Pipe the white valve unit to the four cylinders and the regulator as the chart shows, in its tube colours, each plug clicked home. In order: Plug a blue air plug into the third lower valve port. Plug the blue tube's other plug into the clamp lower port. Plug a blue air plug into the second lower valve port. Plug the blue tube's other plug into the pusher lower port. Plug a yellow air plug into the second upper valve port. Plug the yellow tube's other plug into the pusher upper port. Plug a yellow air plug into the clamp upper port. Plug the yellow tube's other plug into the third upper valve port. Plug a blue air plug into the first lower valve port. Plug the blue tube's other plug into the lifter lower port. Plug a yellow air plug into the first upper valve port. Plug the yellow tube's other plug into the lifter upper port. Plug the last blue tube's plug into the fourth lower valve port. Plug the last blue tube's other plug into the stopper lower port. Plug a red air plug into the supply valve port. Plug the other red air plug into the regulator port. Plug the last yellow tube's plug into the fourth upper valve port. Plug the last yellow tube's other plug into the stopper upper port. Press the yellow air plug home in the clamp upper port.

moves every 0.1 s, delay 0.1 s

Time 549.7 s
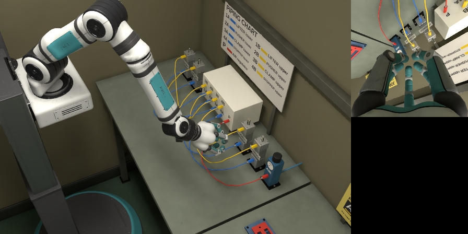C547 R540786484565570531563428530023t500480645i523493646m512516645r488513644l477492647e451655485

Rt500487501i512496500m509512501r491515502l489496500
Rt500487500i512496500m508511501r492513501l489496500
Rt500486500i511496500m507510500r493511500l489497500
Rt500486500i511497500m507510500r493510500l489497500
Rt500487500i511497500m507509500r493510500l488497500
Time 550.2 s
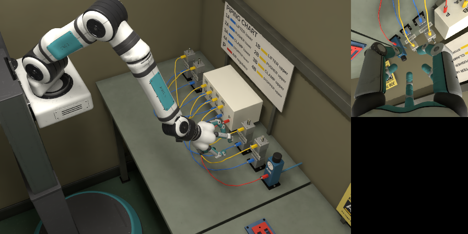C547 R540786484565570531563428530067t500459646i540487646m525534647r475534646l461487647e451655485

Rt500489500i511497500m507509500r493510500l489496500
Rt500489500i511496500m507509500r493510500l489496500
Rt500489500i511496500m507510500r493509500l489496500
Rt500489500i511496500m507510500r493509500l489496500
Rt500489500i511496500m507510500r493509500l489496500
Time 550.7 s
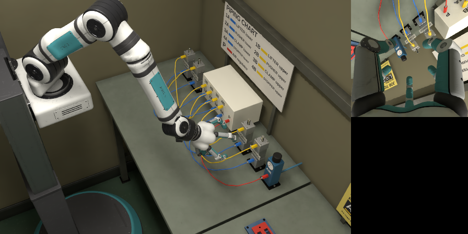C547 R540786484565570531563428530103t500440646i556482647m535548647r465548647l444482647e451655485

Rt500490500i511496500m507509500r493510500l489496500
Rt500490500i511496500m506509500r493510500l489497500
Rt500489501i511497500m506509500r494509500l489497500
Rt500490501i511497500m507509500r494509500l489497500
Rt500491501i511497500m507509500r494509500l489496500
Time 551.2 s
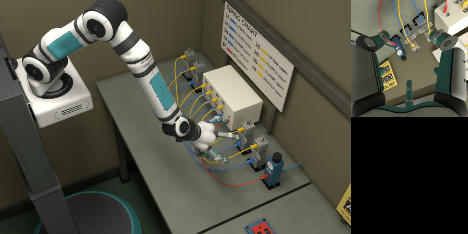C547 R540786484565570531563428530139t500422647i573476647m545562647r454562647l427476647e451655485

Rt500491500i511497500m506509500r494509500l489496500
Rt500494500
Ri503499500
Rt500497499
Rt500504499i499500499m500499499r500499499l499500498
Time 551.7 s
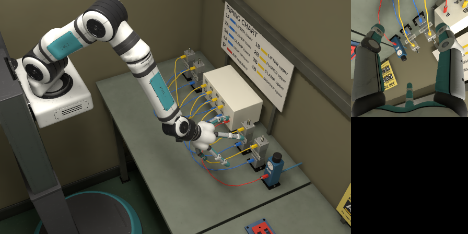C547 R540786484565570531563428530158t500412647i586472647m553573647r447573647l414472647e451655485

Rt500520505i484505505m491487505r509487505l512504504
Rt500530507i482506505m489484505r511485505l518506505
Rt500530505i482506505m489485505r511485505l518506505
Rt500532500i482506503m492488502r511484503l518506503
Rt500536494i482505502m494492501r511484502l518506502
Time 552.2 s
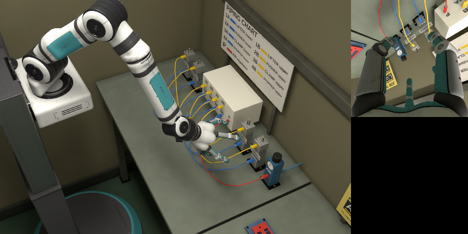C547 R540786484565570531563428530115t500444653i567478652m541557652r458557652l431478652e451655485

Rt500535489i486504500m495494500r511484501l515505501
Rt500534483i490503499m496495499r512485499l511504499
Rt500529481i493502499m497495499r511485498l508503499
Rt500523484i494502498m497495499r511485497l507502498
Rt500518487i494502498m497495499r511485496l506502498
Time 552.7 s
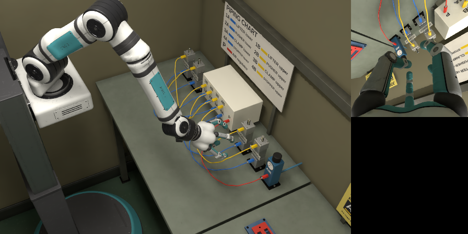C547 R540786484565570531563428530051t500498632i548484652m534547652r476533652l451484652e451655485

Rt500516488i495502498m497496498r511485495l506502498
Rt500515487i495502497m497496498r510486493l506502497
Rt500514480i488504497m494492498r510486493l513504497
Rt500511481i492503501m494492501r510487491l509503501
Rt500506488i493502502m493490500r509487491l507502502
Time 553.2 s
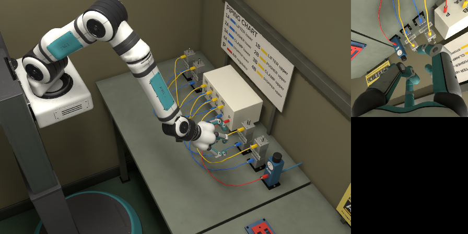C547 R540786484565570531563428530041t500524608i537488648m528539649r492511644l464488648e451655485

Rt500502494i493502501m489486496r509488490l508502501
Ri489503499m489486495r508489489l511503499
Rt500500499i489504498m490486494r508489488l512504498
Ri489504497m490487493r507490487l512504497
Rt500500501i490503498m491487492r507491487l509503498
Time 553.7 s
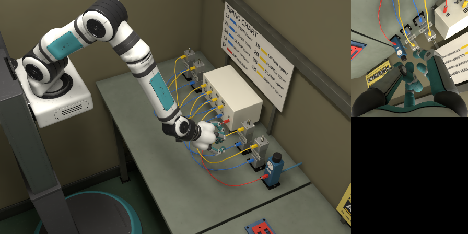C547 R540786484565570531563428530024t500528599i524492649m514520644r505493627l477492649e451655485

Ri493502498m491488491r506492486
Rm492488490r506492486l503501499
Rm492489490r506492486
Rm493490489r505493486
Rm493490488
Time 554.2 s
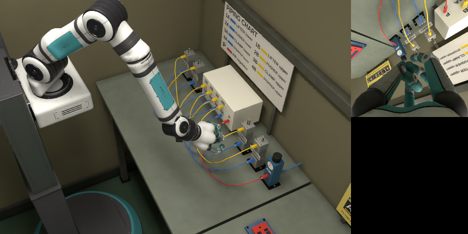C547 R540786484565570531563428530014t500528599i516495647m502503632r508488618l485495647e451655485

R497499503m493490488r506494486
R495499512m493491488r506494486
R492500524m492491488r506494486
R489500537m492491488r506494486
R487501545m492491488r506494486
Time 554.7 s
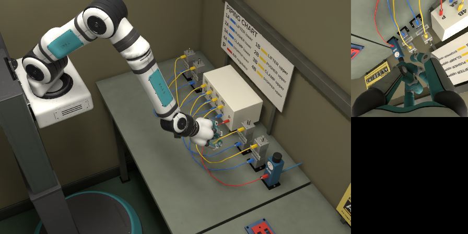C547 R538786491565570531563428530013t500528597i516495647m501500630r507488615l485495647e451654488

R485501549m492491488r506494486
R484502551m492492488r506494486
R484502551m492492487r506495486
R484502551m492492487r505495486
R485502551
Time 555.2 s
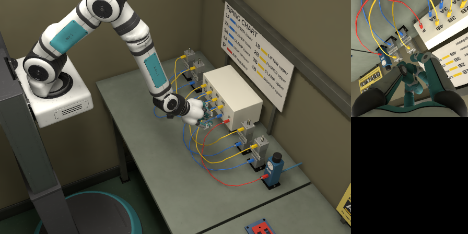C547 R530788518565570531563428530014t500529595i516495647m500497628r507488612l485495647e451650502

R485502551500499500500r505495486
R485503551m492492487r505495486
R485502551
R485503551r505495486
R485503551m492492487r505495486
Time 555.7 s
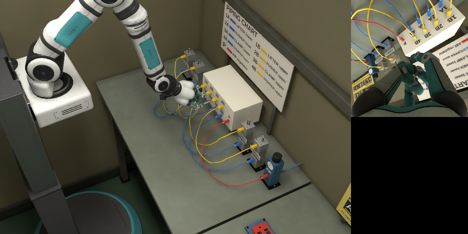C547 R523789545565570531563428531015t500530595i516495647m500496627r507489611l485495647e450649519

R485503551r505495486
R485503551
R486503550m492493487r505495486
R486503550
R486504550r505495486
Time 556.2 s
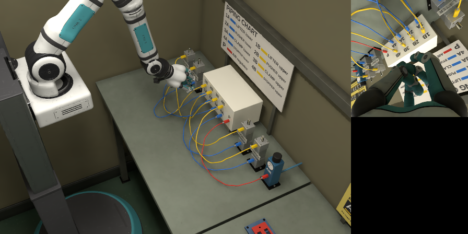C547 R515791572565570531563428531016t500530593i516495647m499495627r507489610l485495647e447651537

R486505550500500501500
R487504551
R486504551
R486505550
R487506549
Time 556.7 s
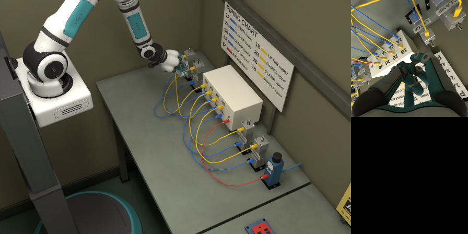C547 R508794600564570531563429531016t500530594i516495647m499495627r507489610l485495647e440655554

R488507549m492493487
R489508549
R489509550
R490510549
R492513546
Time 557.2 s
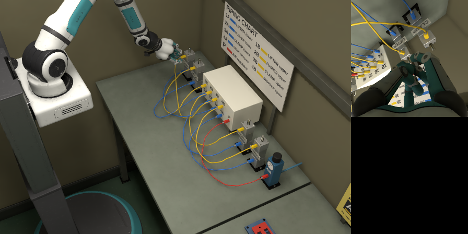C547 R502799627564570531563429531016t500530593i516495647m499495627r507489610l485495647e434663569

R495516539
R499517527
R502514515
R502507505
Rm492493487
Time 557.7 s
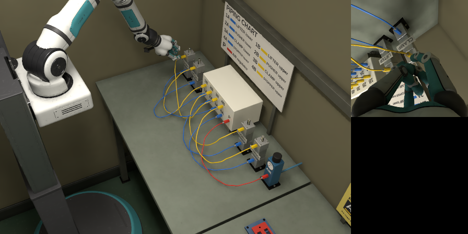C547 R501808644564570531563429531016t500530594i516495647m499495626r507488610l485495647e432675579

Rr505496486
hold
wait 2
R500499498
R501498497
hold
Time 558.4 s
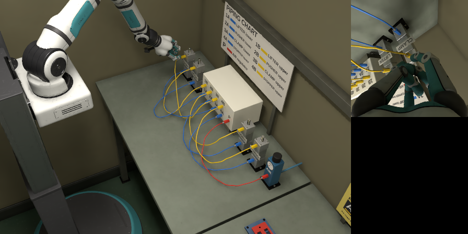C547 R501808644564570531563429531016t500530594i516495647m499495626r507489609l485495647e433676579

hold
Rm492493487
hold
R499503498
R499510498
R499514498
R500514499500500501500
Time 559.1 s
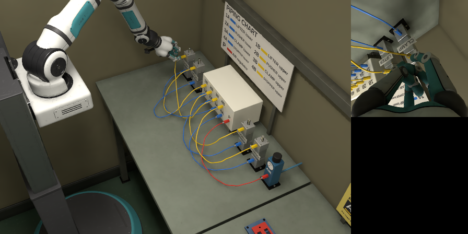C547 R501810643564570531563429531016t500530593i516495647m499494626r507489609l485495647e433677580

R500510499
hold
R499500498
hold
Rm492493487
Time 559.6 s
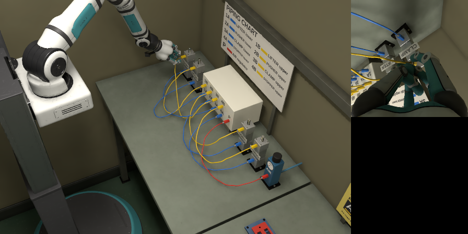C547 R501814643563571531564430531017t500530594i516495647m499494626r507489609l485495647e434681581

hold
Ri493503499l507503499
hold
Ri493502499l507503499
Ri496501500l503501500
hold
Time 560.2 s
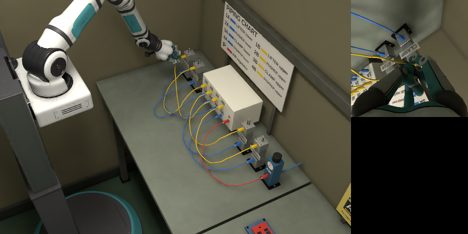C547 R501814643563571531564430531017t500530593i510497646m499494626r507489609l491497646e434681581

hold
hold
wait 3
R505498501
R510498503
R510497503i499501500
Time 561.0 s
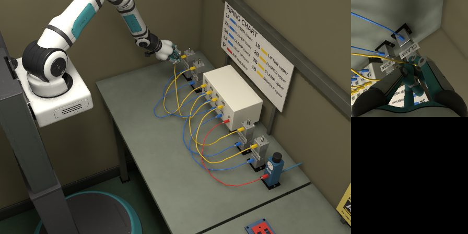C547 R502814643563571531564430531017t500530593i509496647m499494626r507489609l490497647e434681581

R507497503l502501500
R508496503i498505499l503504499
R509496504i498508499l504507498
R509496504i497512497l505511497
R510495504i495514496l505514495
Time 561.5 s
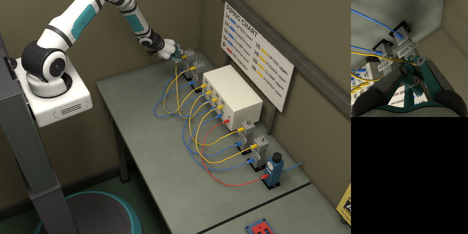C547 R504814645563572530565430531017t500530593i509493648m499494626r507488609l491494648e435682581

R510494504i494515495l507515494
Ri492515494l508515493
R507495503
R503496501
R503497501
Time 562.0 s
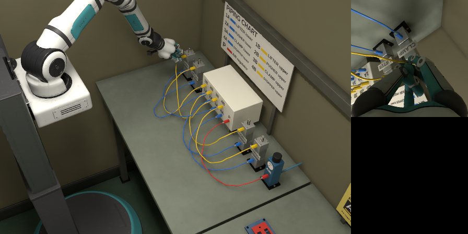C547 R504814644562572530565431532017t500530593i508496648m499494626r507489609l491496648e435682580

hold
Ri499498499l503497498
Ri500496499l504495498
Ri507497501l493495501
R503497500i509503501l491502501
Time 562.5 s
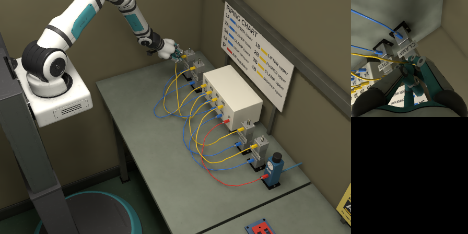C547 R504813644563572530564430531017t500530593i508494647m499494626r507489609l491494647e435682581

Ri511508500l489508500
Ri511510500l492507500
Ri505508499l499502500
Ri498499500l503497500
Ri495494500l504496499
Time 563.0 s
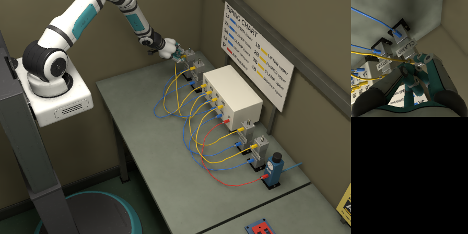C547 R505813645563571531564430531017t500530593i521502647m499494626r507489609l480500648e435681580

Ri495494500l503497499
Ri497496499
Rl500499500
hold
hold
R493492496
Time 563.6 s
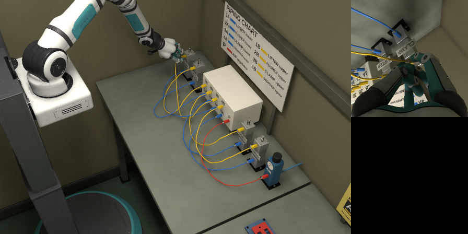C547 R505813645563571531564430531017t500530592i515495646m499494626r507489609l485495647e435681581

R486485492
R479478488
R474473486500500499500
R470470484
R466471483
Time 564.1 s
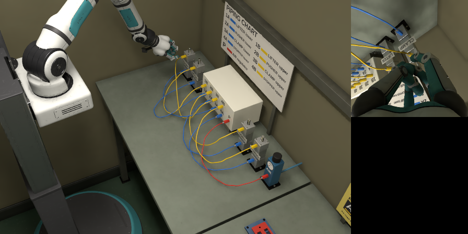C547 R497805641564571531563429531017t500530593i515495646m499494626r507488609l484495647e430672578

R465472481
R464473481500500499500
R466476482
R468480484
R475485487
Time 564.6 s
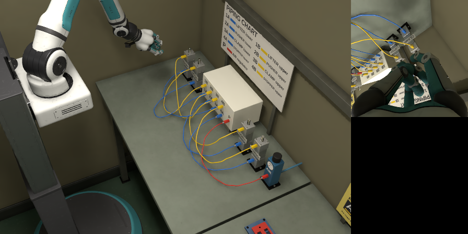C547 R478791632564570531562428531017t500530593i515495646m499494626r507489609l484495647e419655572

R482489489
R491494493
R497498497
Rr505496486
hold
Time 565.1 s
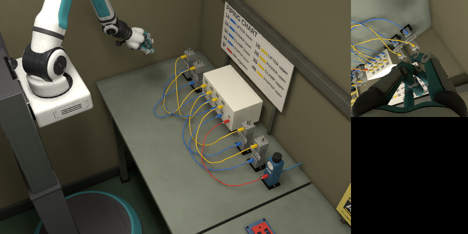C547 R470786628564570531563428531017t500530593i515495646m499494626r507488609l484495647e413650568

Rt500486529i499500500m502507510r500502510l501500499
R499498498501500500500t500457551i503499500m510518518r482527538l497499500
Rt500448551i506498500m511518515r484526532l494498500
Rt500453535i509497500m513519510r487522517l491497500
R500499499t500466516i511496500m509515504r495517505l491497499
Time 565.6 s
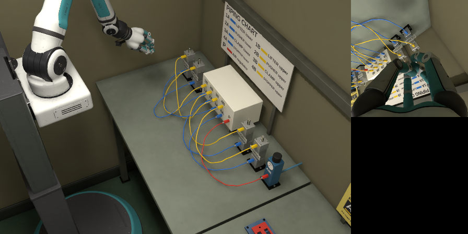C547 R470786628564570532563428530002t500506630i517495646m509509642r490502640l481494647e413650568

Rt500486503i511496500m509514502r491517504l489496500
Rt500487501i512496500m508511501r490516503l489496500
Rt500484502i511496501m507510501r491514502l489496501
Rt500485500i511496500m507510500r492511500l489496500
Rt500488500i511496500m507510500r493510500l488496500
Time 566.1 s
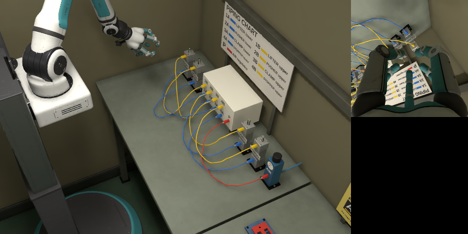C547 R470786628564570532563428530054t500465647i534489646m521528647r479528646l467489647e413650568

Rt500490499i511497500m507510500r493510500l488496500
Rt500489500i512497500m507510500r493510500l489496500
Rt500489500i511497500m507510500r493510500l489497500
Rt500489500i511496500m507510500r493510500l489497500
Rt500489500i511496500m507509500r493510500l489497500
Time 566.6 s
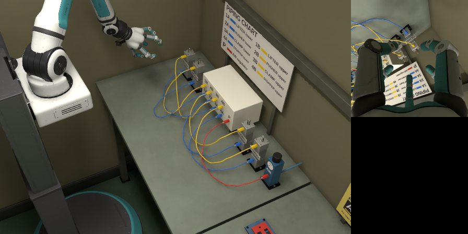C547 R470786628564570532563428531090t500446647i550484647m531543647r469543646l450484647e413650568

Rt500489500i511496500m507509500r493509500l489496500
Rt500489500i511496500m507509500r493509500l489496500
Rt500488500i511496500m507509500r493509500l489496500
Rt500490500i511496500m506509500r493509500l489496500
Rt500490500i511497500m506509500r494509500l489496500
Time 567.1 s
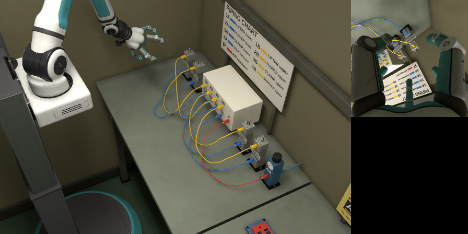C547 R470786628564570532563428531126t500428647i567478647m542557647r458557647l433478647e413650568

Rt500490500i511497500m506509500r494509500l489497500
Rt500490500i509497500m506508500r494509500l490497500
Rt500493500i508497500m505507500r495507500l492498500
Rt500496500
Rm501502500l499500500
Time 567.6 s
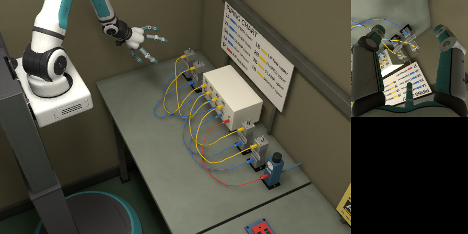C547 R470786628564570532563428531158t500412647i584473647m552571647r448572647l416473647e413650568

Rt500499500
hold
hold
hold
hold
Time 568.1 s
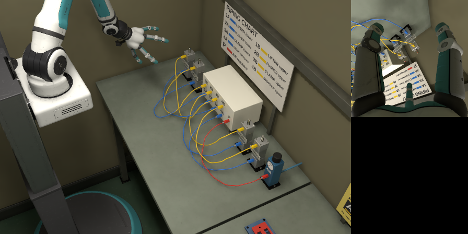C547 R470786628564570532563428531158t500410647i586472647m553573647r447573647l415473647e413650568

hold
hold
hold
hold
hold
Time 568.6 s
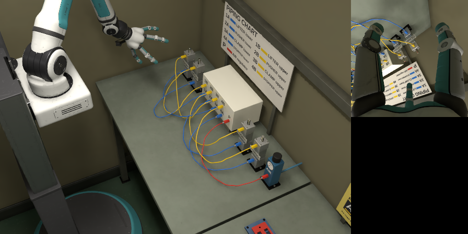C547 R470786628564570532563428531158t500410647i586472647m553573647r447573647l415473647e413650568

done
